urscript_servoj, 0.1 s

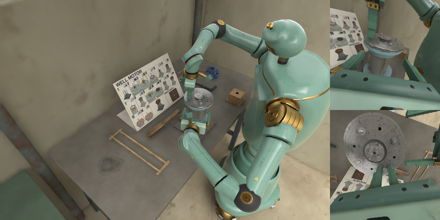R joints 121 4 -100 86 -100 101 -135, 459 41 236, 0 0 -100, -5 100 0, 17. L joints 36 58 -37 116 153 -61 122, 407 120 199, -3 -99 -14, -100 3 0, 108. Torso joints 279. Base. Camera 374 871 952, 18 -69 -70, -97 -24 -1
servoj([2.1113, 0.0706, -1.7424, 1.4984, -1.7396, 1.7644, -2.3615]) # right
rq_move(215) # right
servoj([0.6300, 1.0134, -0.6375, 2.0332, 2.6633, -1.0678, 2.1223]) # left
rq_move(4) # left
set_torso([0.279])
set_base([0.000, 0.000, 0.0000])

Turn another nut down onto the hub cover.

servoj([2.1147, 0.0681, -1.7466, 1.4945, -1.7342, 1.7619, -2.4474]) # right
rq_move(224) # right
set_base([0.000, 0.000, 0.0002])
